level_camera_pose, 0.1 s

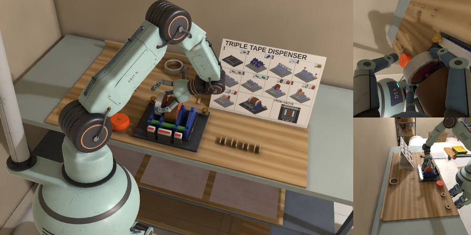R -38 899 1055, -81 53 24, 51 85 -15, 82, tips 0 -42 145, 49 21 147, -48 20 147. Base. Camera 1035, 2 69 72, 100 -3 0
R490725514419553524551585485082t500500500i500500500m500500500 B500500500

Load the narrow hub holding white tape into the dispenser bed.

R490725514419553524551585485067t500499500i484498499m518498499
